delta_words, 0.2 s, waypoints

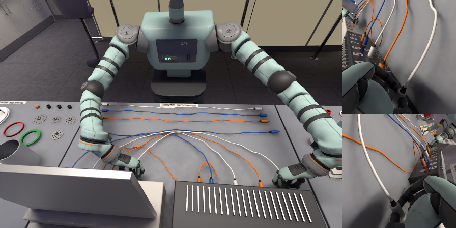R -169 598 226, -2 94 -34, 100 -1 -6, 3, tips 15 27 90, 15 49 92, 5 37 53. L 341 596 177, 12 93 -35, 99 -15 -7, 2, tips 15 -28 90, 15 -49 92, 5 -38 53. Base. Camera 634, -4 75 65, 100 6 0

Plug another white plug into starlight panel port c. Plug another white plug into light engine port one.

R right 0 close 3t500505498i501494497m500500500 L left 1 up 1 near 4 tipaway 0 close 2t502486493i503514491m500500500 B501500500
